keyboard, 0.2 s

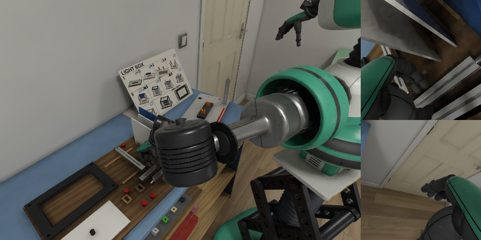R 516 302 1027, 0 100 0, -48 0 88, 96, tips 15 -12 123, 21 106 124, 4 106 125, -13 107 122, -28 104 102. L -107 633 543, 7 95 -29, 74 -24 -63, 27, tips 15 -26 125, 23 -68 126, 6 -68 125, -10 -40 66, -22 -39 60. Base. Camera 1554, 0 60 80, 100 1 0

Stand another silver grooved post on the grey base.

L> f6 x1
